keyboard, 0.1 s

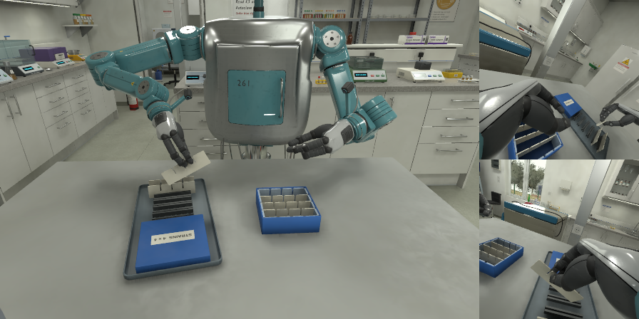R -133 311 668, 48 86 -16, 1 -19 -98, 0, tips 15 39 124, 21 52 126, 4 53 125. L 125 261 632, -91 34 26, 23 -11 97, 5, tips 15 -32 125, 16 -61 126, 6 -43 75. Base. Camera 438, 0 42 91, 100 0 0

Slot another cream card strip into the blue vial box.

R> d4 r4 s1 e1 l4 L> a23 w2 i1 j4
